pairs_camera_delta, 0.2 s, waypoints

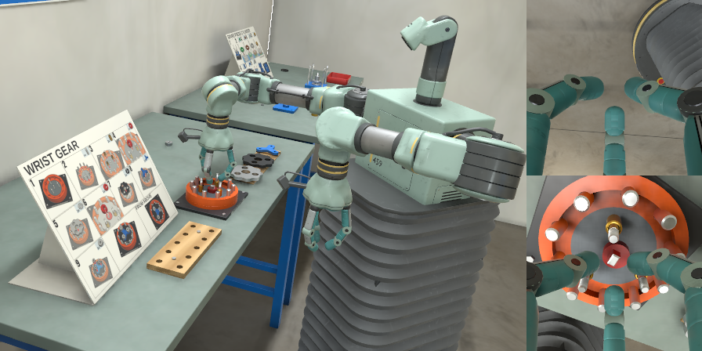R -139 3 1488, -11 91 39, 30 -34 89, 27, tips 0 -22 145, 18 10 145, -18 11 144. L 115 134 1087, -10 91 39, -32 -40 86, 21, tips 0 18 146, 16 -9 147, -16 -9 147. Base. Camera 676, 11 -91 -39

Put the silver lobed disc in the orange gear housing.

R: position x=+1 y=-6 z=-2 rotation rx=+0.1 ry=+0.0 rz=-0.1 grip=+10 thumb thumb_x=+0 thumb_y=-4 thumb_z=+2 index index_x=+5 index_y=+3 index_z=+2 middle middle_x=-5 middle_y=+2 middle_z=+2 | L: position x=+0 y=+0 z=+0 grip=-1 thumb thumb_x=+0 thumb_y=+0 thumb_z=+0 index index_x=+0 index_y=+0 index_z=+0 middle middle_x=-1 middle_y=+0 middle_z=+0 | base forward=+0 left=+0 turn_left=+0.0
